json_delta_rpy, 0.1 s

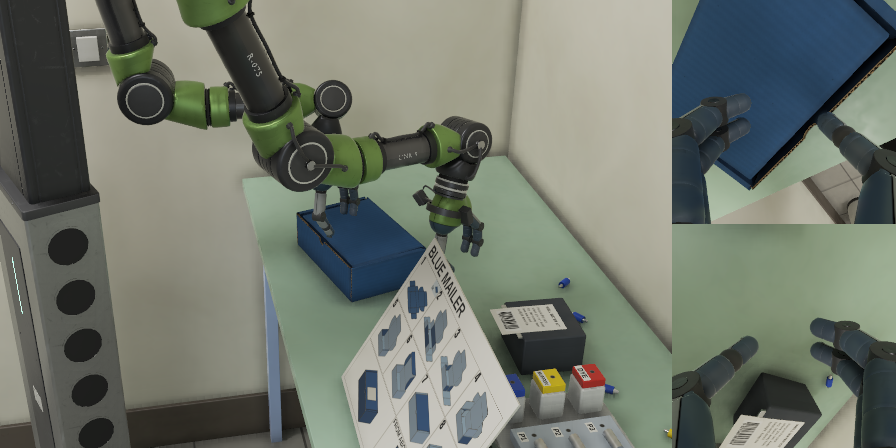R 562 -241 110, 29 3 -96, 93 25 29, 44, tips 0 -31 145, 12 30 146, -12 30 147. L 445 -10 119, 23 -5 -97, -87 -45 -18, 56, tips 0 38 145, 12 -35 146, -12 -36 147. Base. Camera -459 -1439 1043, 47 74 -48, 85 -53 0

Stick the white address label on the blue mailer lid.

{"right": {"position": {"x": -7.5, "y": -16.2, "z": 0.4}, "rotation": {"roll": -2.1, "pitch": -5.2, "yaw": -5.2}, "thumb": {"thumb_x": 0.0, "thumb_y": -0.3, "thumb_z": 1.1}}, "left": {"position": {"x": 10.6, "y": 6.7, "z": 3.6}, "rotation": {"roll": -1.4, "pitch": 1.5, "yaw": 4.7}, "grip": 0.35, "thumb": {"thumb_x": 0.0, "thumb_y": 3.9, "thumb_z": 2.0}, "index": {"index_x": 0.0, "index_y": -0.1, "index_z": 0.9}, "middle": {"middle_x": 0.0, "middle_y": -0.3, "middle_z": 1.0}}}
